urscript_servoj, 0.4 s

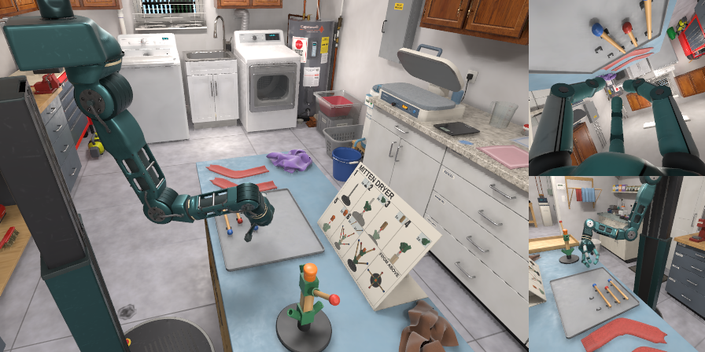R joints 38 10 99 27 -92 -120, 467 -81 148, 37 78 -51, -32 62 72, 29, tips 0 -29 153, 17 10 153, -17 10 153. Torso joints 806. Base. Camera 7 -872 834, 45 73 -52, 85 -52 1
servoj([0.6611, 0.1777, 1.7318, 0.4767, -1.6021, -2.0908])
rq_move(206)
set_thumb([0.000, -0.029, 0.153])
set_index([0.017, 0.010, 0.153])
set_middle([-0.017, 0.010, 0.153])
set_torso([0.806])
set_base([0.000, 0.000, 0.0000])

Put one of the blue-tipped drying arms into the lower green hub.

servoj([0.5161, 0.1859, 1.7392, 0.3418, -1.5289, -2.2494])
rq_move(205)
set_index([0.016, 0.009, 0.153])
set_middle([-0.018, 0.011, 0.152])
set_base([0.000, 0.000, 0.0004])
